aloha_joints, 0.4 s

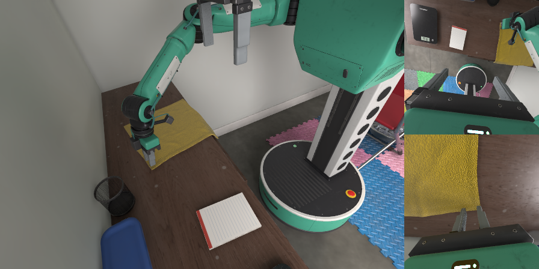R joints 96 7 -124 49 -67 59 20, 835 -79 830, 16 5 -99, -30 95 0, 25. L joints 130 25 -104 86 123 -96 59, 614 98 1214, 1 1 -100, 1 -100 -1, 110. Torso joints 589. Camera 782 423 1342, -22 -70 -68, -91 40 -12
[2.273, 0.434, -1.815, 1.508, 2.147, -1.674, 1.034, 1.00, 1.675, 0.118, -2.165, 0.862, -1.176, 1.024, 0.355, 0.23, 0.589]

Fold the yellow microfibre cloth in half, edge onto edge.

[2.272, 0.433, -1.815, 1.509, 2.147, -1.674, 1.033, 1.00, 1.679, 0.123, -2.170, 0.879, -1.182, 1.018, 0.364, 0.23, 0.589]
